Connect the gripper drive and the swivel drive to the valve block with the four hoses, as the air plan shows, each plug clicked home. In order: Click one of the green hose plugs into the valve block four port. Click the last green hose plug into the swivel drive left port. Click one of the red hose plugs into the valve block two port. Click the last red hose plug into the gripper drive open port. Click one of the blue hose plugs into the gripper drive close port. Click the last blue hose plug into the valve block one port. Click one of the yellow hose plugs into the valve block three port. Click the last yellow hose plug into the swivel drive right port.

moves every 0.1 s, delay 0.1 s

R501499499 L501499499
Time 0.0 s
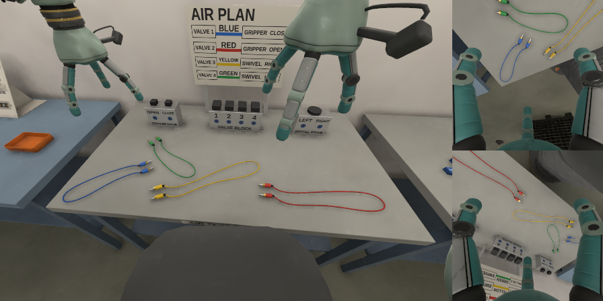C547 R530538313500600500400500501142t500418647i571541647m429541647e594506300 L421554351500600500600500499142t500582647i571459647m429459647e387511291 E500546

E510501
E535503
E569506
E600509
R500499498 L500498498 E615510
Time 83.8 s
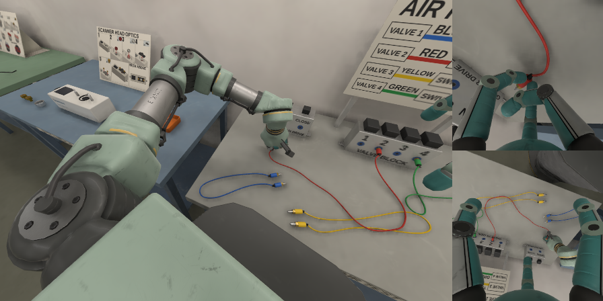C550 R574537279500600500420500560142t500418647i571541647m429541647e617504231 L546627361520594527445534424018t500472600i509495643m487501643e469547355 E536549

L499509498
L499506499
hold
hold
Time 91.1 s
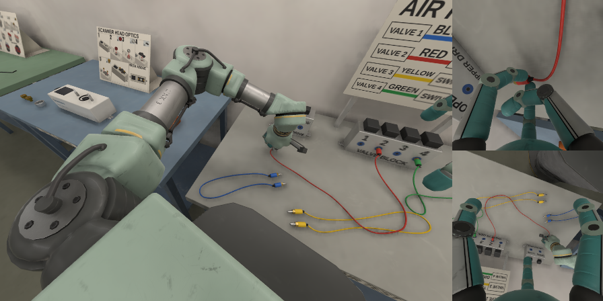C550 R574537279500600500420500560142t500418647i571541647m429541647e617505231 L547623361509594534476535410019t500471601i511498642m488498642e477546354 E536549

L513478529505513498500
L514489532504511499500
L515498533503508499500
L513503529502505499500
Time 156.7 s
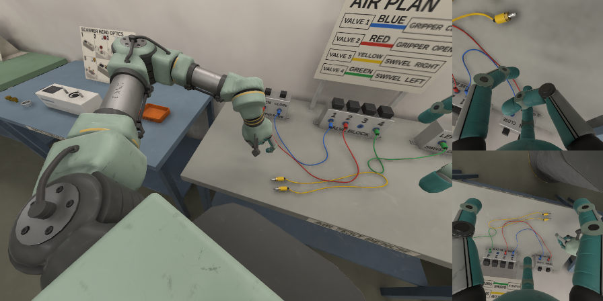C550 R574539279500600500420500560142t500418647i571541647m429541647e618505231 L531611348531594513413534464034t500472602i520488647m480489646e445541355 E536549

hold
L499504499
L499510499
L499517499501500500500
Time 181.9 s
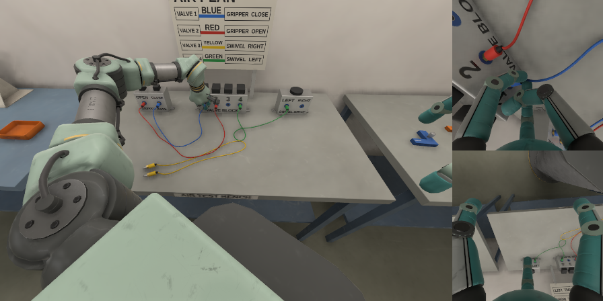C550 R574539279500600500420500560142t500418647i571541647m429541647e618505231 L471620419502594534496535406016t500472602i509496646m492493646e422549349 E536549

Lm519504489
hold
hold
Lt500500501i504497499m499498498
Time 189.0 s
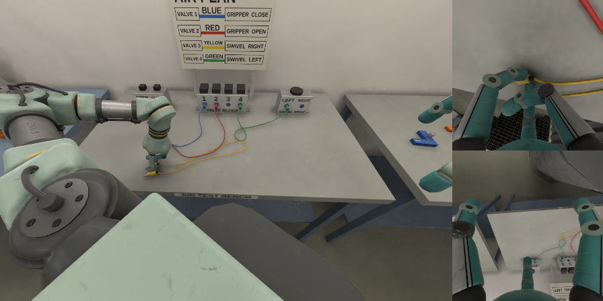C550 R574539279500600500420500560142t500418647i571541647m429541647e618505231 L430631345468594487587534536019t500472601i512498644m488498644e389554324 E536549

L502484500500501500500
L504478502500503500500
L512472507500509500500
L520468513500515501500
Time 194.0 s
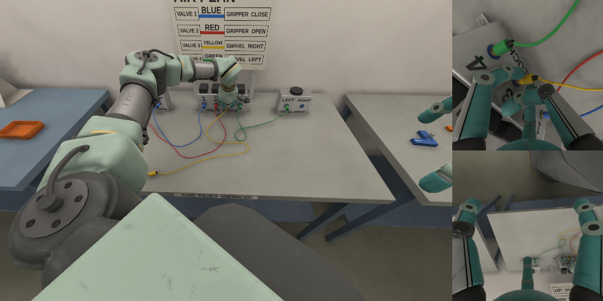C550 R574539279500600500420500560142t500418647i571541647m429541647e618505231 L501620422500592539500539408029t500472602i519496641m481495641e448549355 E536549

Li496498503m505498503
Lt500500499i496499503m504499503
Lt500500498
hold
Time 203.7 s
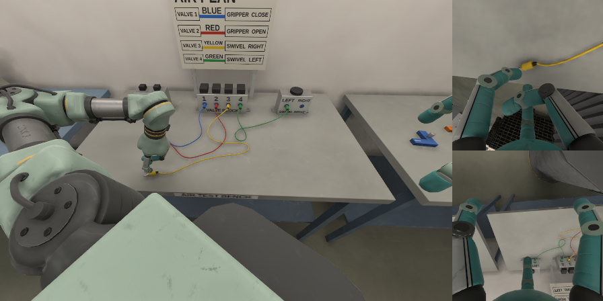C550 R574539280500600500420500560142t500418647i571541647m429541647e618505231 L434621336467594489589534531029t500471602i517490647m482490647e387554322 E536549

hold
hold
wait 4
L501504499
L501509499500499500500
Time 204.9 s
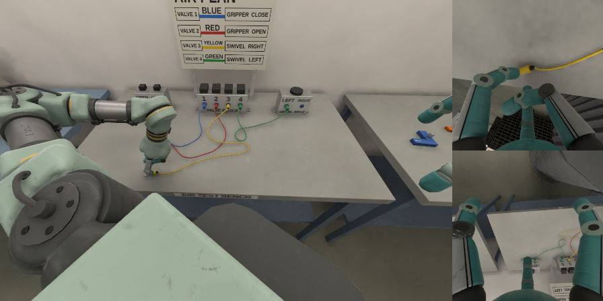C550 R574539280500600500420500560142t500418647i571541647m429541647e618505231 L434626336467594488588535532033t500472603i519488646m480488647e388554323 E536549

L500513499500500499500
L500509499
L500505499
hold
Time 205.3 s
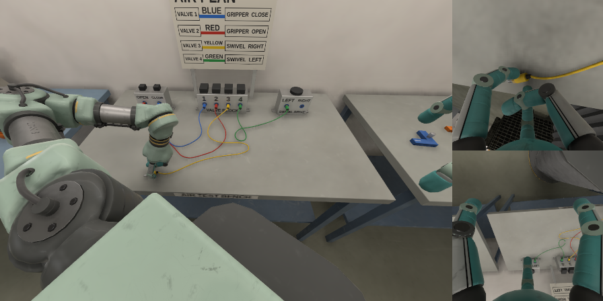C550 R574539280500600500420500560142t500418647i571541647m429541647e618505231 L434631336468594488589534532033t500471602i519488646m480488647e388554324 E536549

hold
hold
hold
Li490506498m510506499
Li484510492m516509492
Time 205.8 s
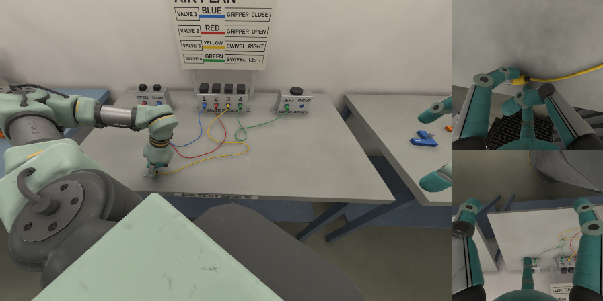C550 R574539280500600500420500560142t500418647i571541647m429541647e618505231 L434631336468594488589534531033t500471602i519489646m480489647e388554324 E536549

Li484510491m516509491
Li485509490m516509490
Li483506489m517506489
Li483504490m518503490
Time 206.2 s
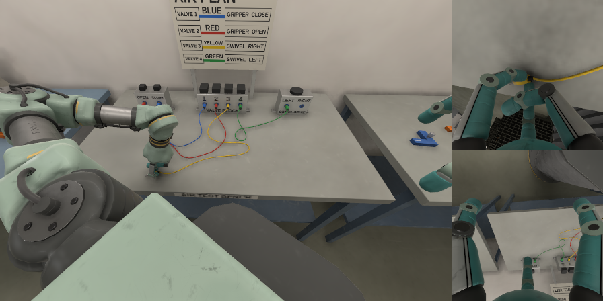C550 R574539280500600500420500560142t500418647i571541647m429541647e618505231 L434631336468594488589534531019t500472603i512498642m488498643e388554324 E536549

Li483502490
hold
Lt500500498
hold
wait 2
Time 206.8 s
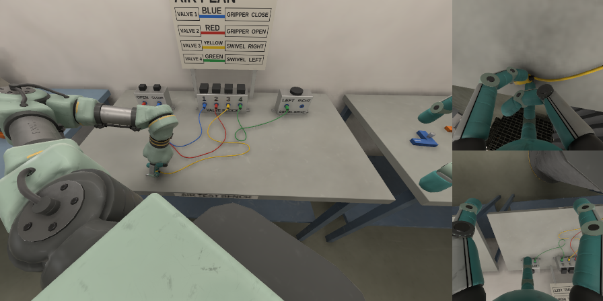C550 R574539280500600500420500560142t500418647i571541647m429541647e618505231 L434631336468594488589534532019t500472601i512499642m488498642e388554324 E536549

L500495499
L501491499
L503484499500501500500
L507478500500503500500
L517473504500508500500
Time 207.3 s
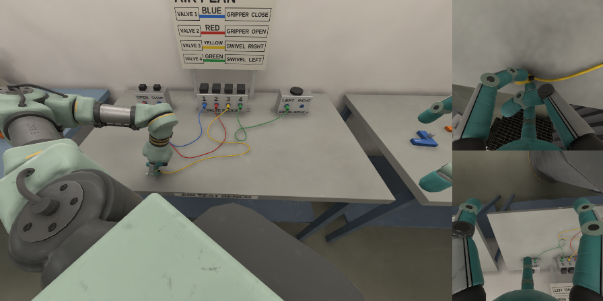C550 R574539280500600500420500560142t500418647i571541647m429541647e618505231 L434629336468594488589534531019t500472601i512499642m488498642e388554324 E536549

L529470508500513500500
L543471513500520500500
L555473516500525500500e552479546
L563476519501529500500e562475549
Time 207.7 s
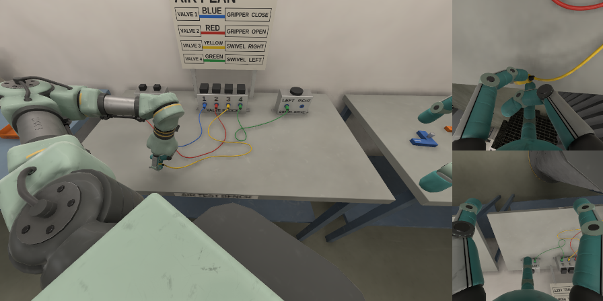C550 R574539280500600500420500560142t500418647i571541647m429541647e618505231 L441621338467594492592534521019t500472601i512499642m488498642e393552330 E536549

L567479520500531500500
L568484521501532500500
L569488521500533500500
L570492521500533500500
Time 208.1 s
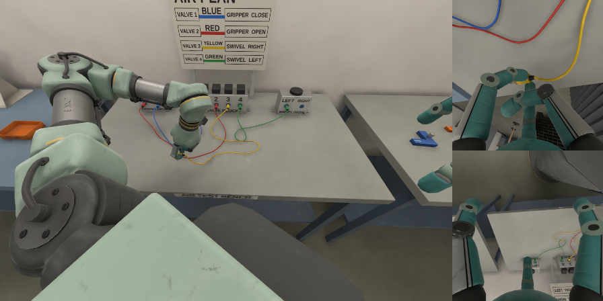C550 R574539279500600500420500560142t500418647i571541647m429541647e618506231 L461615345466594503594534490019t500472601i512499642m488498642e413545344 E536549

L570495521500533500500
L570497521500534499500
L570498522500534499500
L569498522500534499500
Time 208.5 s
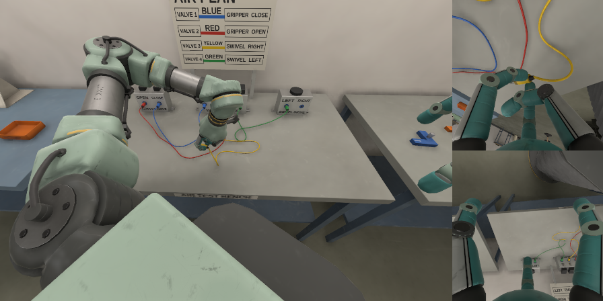C550 R574539279500600500420500560142t500418647i571541647m429541647e618505231 L486613354470594516582534453019t500472601i512499642m488498642e439539354 E536549

L569498523500533499500
L568498523501533499500
L568498523501533499500
L567498523501534499500
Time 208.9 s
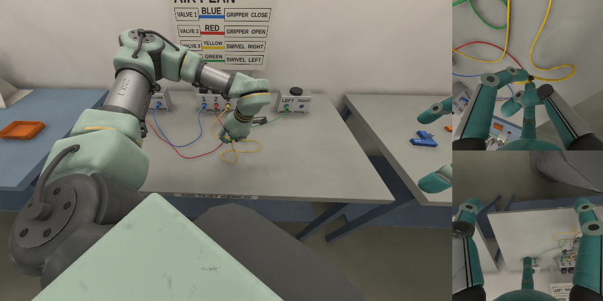C550 R574539279500600500420500560142t500418647i571541647m429541647e618505231 L508613362478594525560533427019t500472601i512499642m488498642e456537355 E536549

L567497524500534499500
L567497524500534500500
L566496524500533500500
L561496523501531499500
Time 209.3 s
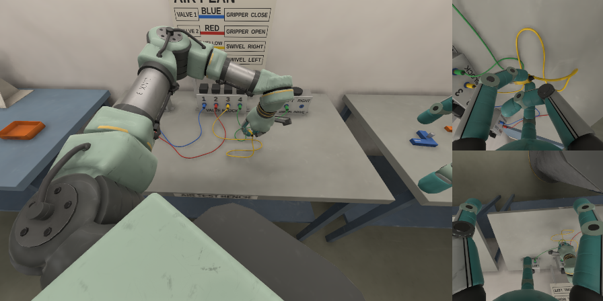C550 R574539279500600500420500560142t500418647i571541647m429541647e618505231 L530613370489594531529533410019t500472601i512499642m488498642e471537354 E536549

L554496521501527499500
L542496516501521499500
L530497511500515499500
L517497506500509499500
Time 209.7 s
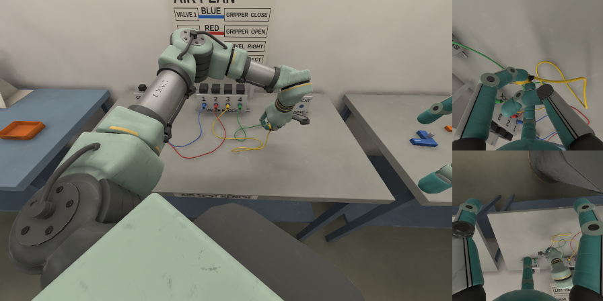C550 R574539279500600500420500560142t500418647i571541647m429541647e617505231 L547612376498594533503533406019t500472601i512499642m488498642e480538352 E536549

hold
hold
hold
hold
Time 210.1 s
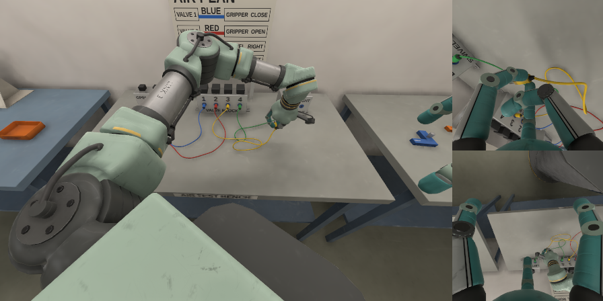C550 R574539279500600500420500560142t500418647i571541647m429541647e618505231 L550612377501594533498533406019t500472601i512499642m488498642e482538352 E536549

hold
L499499499
L498499499
hold
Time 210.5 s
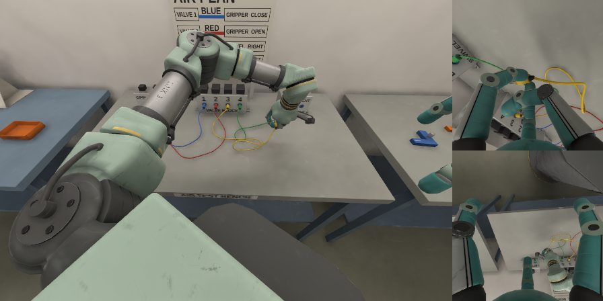C550 R574539279500600500420500560142t500418647i571541647m429541647e618505231 L550612377501594533498533406019t500472601i512499642m488498642e481538352 E536549

hold
hold
hold
B502499500
B510495500
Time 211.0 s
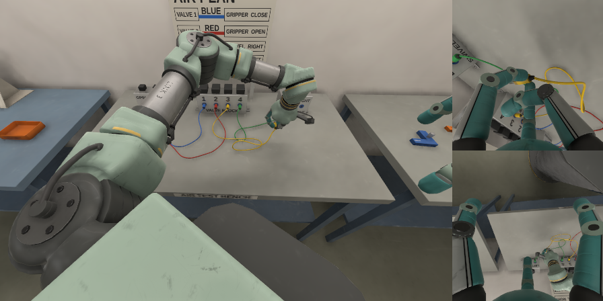C550 R574539279500600500420500560142t500418647i571541647m429541647e618505231 L550612378501594533498533406019t500472601i512499642m488498642e481538352 E536549

B521489500
B531484500
B540479500
B546476499
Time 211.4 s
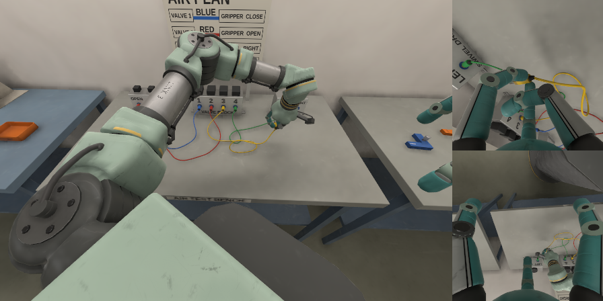C550 R575539280500600500420500560142t500418647i571541647m429541647e619506232 L551612378501594533498533406019t500472601i512499642m488498642e483539353 E537549

B549474499
B549475500
B547476500
B541479500
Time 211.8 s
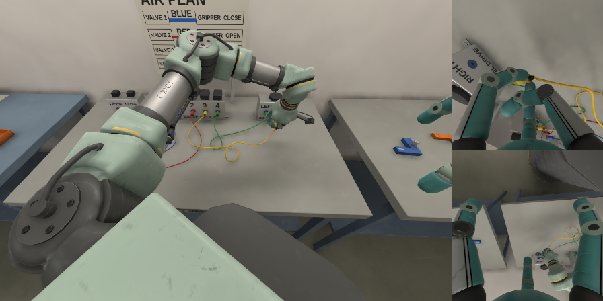C550 R574539279499600500420500560142t500418647i571541647m429541647e614505230 L550612378501594533498533406019t500472601i512499642m488498642e478538351 E536549

B533483500
B523488500
B512494500
hold
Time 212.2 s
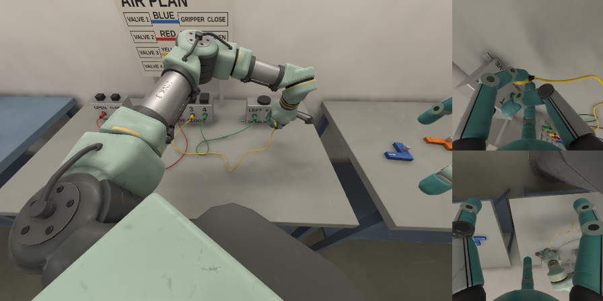C550 R573539278499600500420499560142t500418647i571541647m429541647e616505230 L549612377500594533498533406019t500472601i512499642m488498642e479538351 E536549

hold
hold
hold
hold
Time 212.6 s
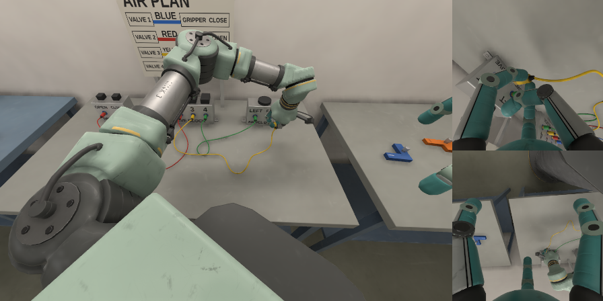C550 R574539279500600500420500560142t500418647i571541647m429541647e618505231 L550612378501594533498533406019t500472601i512499642m488498642e482538353 E537549

hold
hold
hold
hold
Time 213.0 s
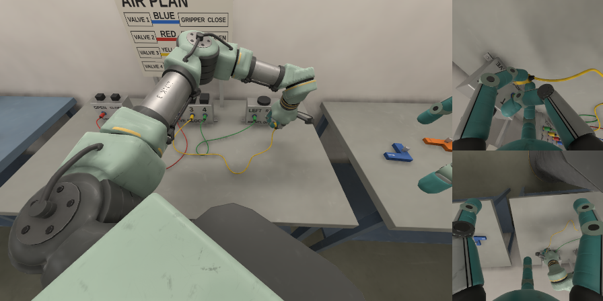C550 R574539279500600500420500560142t500418647i571541647m429541647e617505231 L550612377501594533498533406019t500472601i512499642m488498642e481538352 E536549

hold
hold
hold
hold
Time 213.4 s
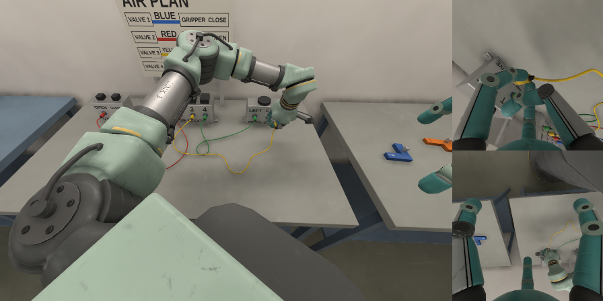C550 R574539279500600500420500560142t500418647i571541647m429541647e618505231 L550612378501594533498533406019t500472601i512499642m488498642e481538352 E536549

L499501502
L499503505
L500508511499500500500
L501512516
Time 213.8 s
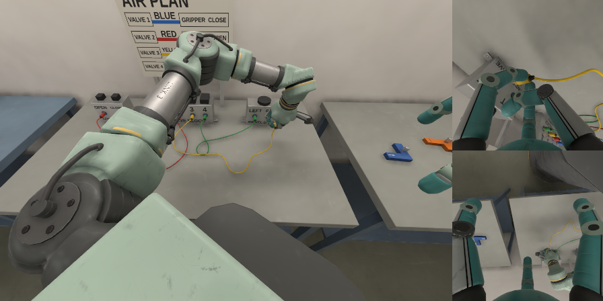C550 R574539279500600500420500560142t500418647i571541647m429541647e618505231 L550613379501594533498533406019t500472601i512499642m488498642e481539352 E536549

L502515521499499500500
L501516524499499500500
L501513523
L500508520
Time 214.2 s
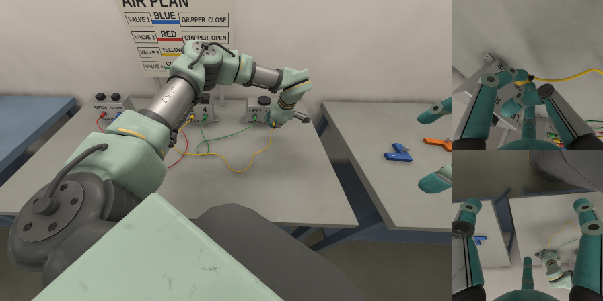C550 R574539279500600500420500560142t500418647i571541647m429541647e618505231 L551619386500595531498531405019t500472601i512499642m488498642e484544352 E536549

L500504515
L500500510
L500499505
hold
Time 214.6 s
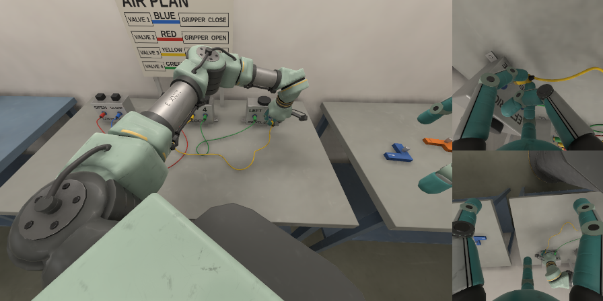C550 R574539279500600500420500560142t500418647i571541647m429541647e618505231 L551620390500595531498531405019t500472601i512499642m488498642e485545352 E536549

hold
hold
L499499502
L499499504
L499499507
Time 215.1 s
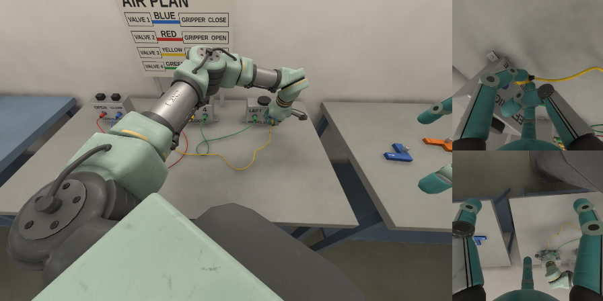C550 R574539279500600500420500560142t500418647i571541647m429541647e618505231 L551620391500595532499532405019t500472601i512499642m488498642e485546352 E536549

L500498509
L500498510
L500498510
L499498509
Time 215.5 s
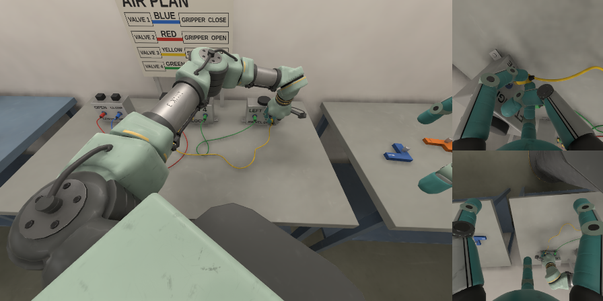C550 R574539279500600500420500560142t500418647i571541647m429541647e618505231 L551620394500595532498532405019t500472601i512499642m488498642e486546352 E536549

L499498509
L499498508500500500500
L500498508
hold
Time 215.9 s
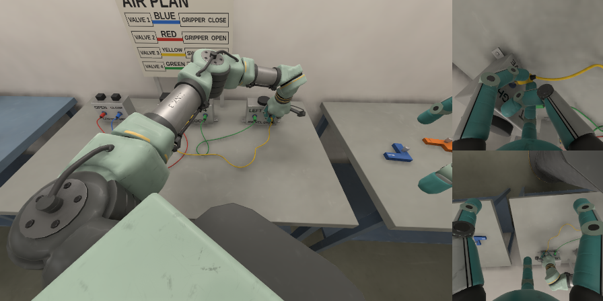C550 R574539279500600500420500560142t500418647i571541647m429541647e618505231 L551620397500595531498531405019t500472601i512501641m489500642e488547351 E536549

hold
hold
hold
hold
Lt500500502i502497499m498497499
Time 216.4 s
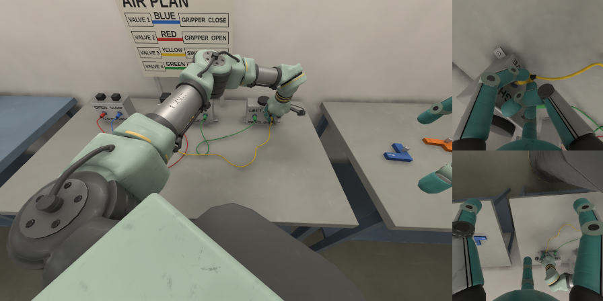C550 R574539279500600500420500560142t500418647i571541647m429541647e618505231 L551620398500595531499531405019t500472601i512501641m488501642e488547351 E536549

Lt500500499i508495499m492496499
hold
Li508495500m492494500
Li503495503m497494503
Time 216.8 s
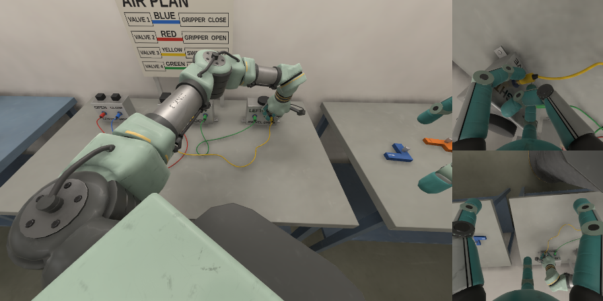C550 R574539279500600500420500560142t500418647i571541647m429541647e618505231 L551620398500595531499531405029t500472600i519496640m481497640e488547351 E536549

Lt500500501i497496504m502495504
Li494498503m505498503
Lt500500502i496498503m503499503
Lt500500502i499498503m501499502
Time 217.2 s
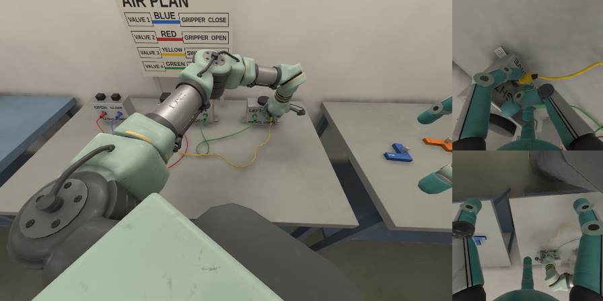C550 R574539279500600500420500560142t500418647i571541647m429541647e618505231 L551620398500595531499531405027t500472601i516492644m483492645e488547351 E536549

Lm500499502
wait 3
L499499496
L499499493501501500500
L498500489
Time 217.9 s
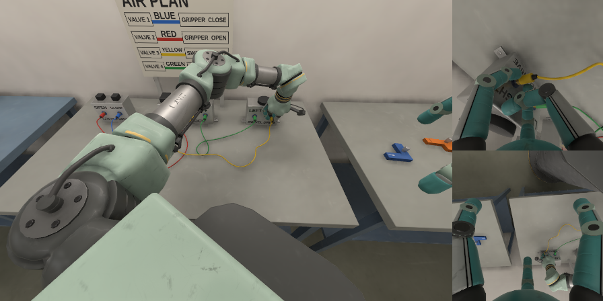C550 R574539279500600500420500560142t500418647i571541647m429541647e618505231 L551620398500595531498531405029t500472603i517490647m483491647e488547351 E536549

L498500486502502499500
L498500486502502499500
L499500488502502500500
L499499492
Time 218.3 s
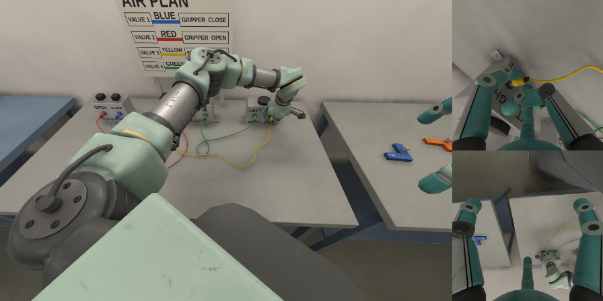C550 R574539279500600500420500560142t500418647i571541647m429541647e618505231 L551620394502594533497533406029t500471602i517490647m483491647e485546352 E536549

hold
hold
hold
hold
Li492505500m508504500
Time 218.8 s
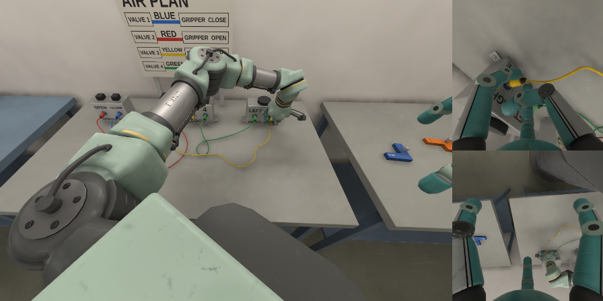C550 R574539279500600500420500560142t500418647i571541647m429541647e618505231 L551621393501594534496534406029t500472602i517490647m483491647e485546352 E536549

Li489506497m511506497
Li488507496m512507496
Li486507494m513508494
Li486507494m514507493
